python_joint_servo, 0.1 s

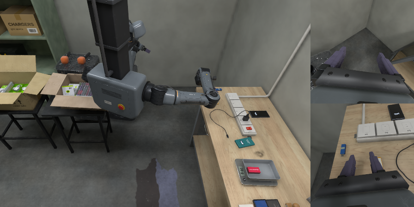R joints 66 65 -68 95 -83 -60 -11, 558 -554 974, 43 -65 -63, -84 -55 0, 43. L joints 46 -20 14 89 21 -88 128, 723 164 1099, 69 -32 -64, -42 -91 0, 94. Torso joints 397. Base. Camera -762 -539 2021, 66 26 -71, 39 -92 3
right.servo_j([1.160, 1.134, -1.187, 1.651, -1.444, -1.045, -0.190])
right.gripper.move(0.043)
left.servo_j([0.804, -0.346, 0.236, 1.561, 0.374, -1.538, 2.232])
left.gripper.move(0.094)
torso.move(0.397)
base.move(0.000, 0.000, 0.000)

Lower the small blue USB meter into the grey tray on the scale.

right.servo_j([1.247, 0.951, -1.255, 1.422, -1.449, -1.081, -0.181])
left.servo_j([0.804, -0.347, 0.237, 1.562, 0.373, -1.539, 2.231])
